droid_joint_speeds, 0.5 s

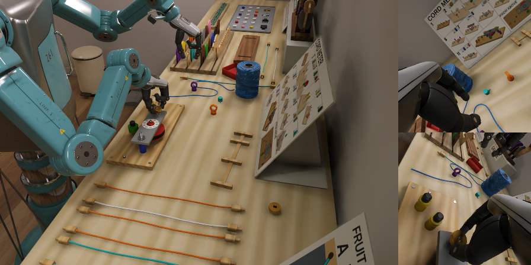R joints 31 15 -52 119 16 -86 25, 401 1 84, 0 0 -100, 81 58 0, 12, tips 16 28 124, 15 65 125, 7 44 70. L joints 46 30 -30 109 36 -89 22, 536 180 175, 0 0 -100, -95 30 0, 17, tips 15 -25 124, 15 -69 126, 7 -44 74. Torso joints 326. Base. Camera 376 -909 643, 14 79 -59, 98 -18 -1

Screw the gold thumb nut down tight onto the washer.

[0.00, 0.00, 0.00, 0.00, 0.00, 0.00, 0.00, 0.86, -0.036, -0.010, 0.004, 0.027, 0.010, 0.003, 0.000, 0.000, 0.000, 0.00, 0.00, 0.00, 0.00, 0.00, 0.00, 0.00, 0.83, 0.000, 0.000, 0.000, 0.000, 0.000, 0.000, 0.000, 0.000, 0.000, 0.000, 0.000, 0.000, 0.000]
